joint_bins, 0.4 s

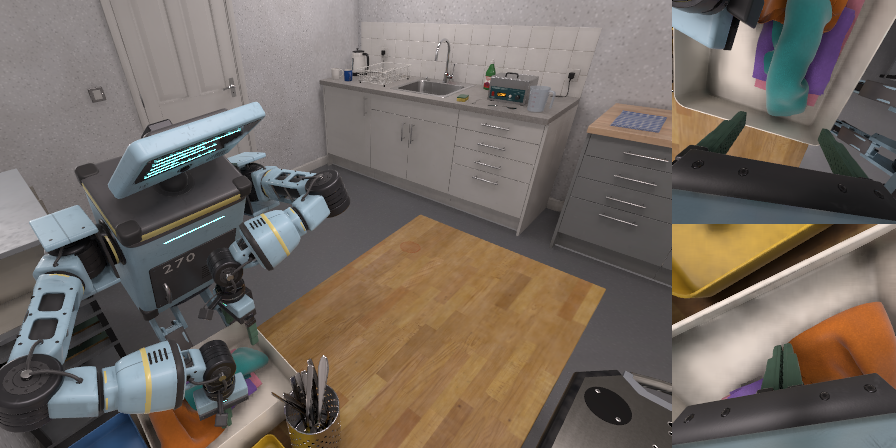R joints 109 34 -108 108 77 -77 92, 439 -162 785, -3 -10 -99, -26 -96 11, 2. L joints 129 8 -105 117 96 -72 18, 335 -22 912, 0 0 -100, -100 -3 0, 100. Torso joints 412. Base. Camera 996 -296 1651, -60 59 -54, 72 70 -4

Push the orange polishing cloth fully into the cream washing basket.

128 127 128 128 128 128 129 10 128 128 128 128 128 128 128 233 128 128 128 128
